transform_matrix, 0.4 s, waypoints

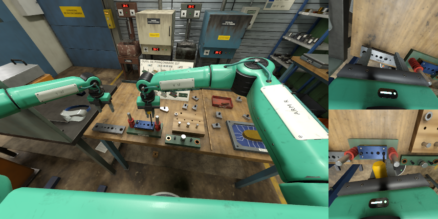R 537 104 150, -1 0 -100, 10 -100 0, 19. L 596 396 114, -1 -1 -100, 8 -100 1, 68. Base. Head 3 46. Camera 136 7 616, 69 3 -72, 5 -100 0
right matrix: 0.995 0.097 -0.011 0.537 0.097 -0.995 0.004 0.104 -0.011 -0.005 -1.000 0.150; gripper: 0.019
left matrix: 0.997 0.081 -0.006 0.596 0.081 -0.997 -0.007 0.396 -0.006 0.007 -1.000 0.114; gripper: 0.068
base: 0.000 0.000 0.000
head: 0.051 0.798

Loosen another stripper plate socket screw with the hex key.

right matrix: 0.961 -0.278 -0.006 0.537 -0.278 -0.961 0.005 0.104 -0.007 -0.003 -1.000 0.161; gripper: 0.011
left matrix: 0.997 0.081 -0.006 0.596 0.081 -0.997 -0.007 0.395 -0.007 0.007 -1.000 0.114
head: 0.053 0.798
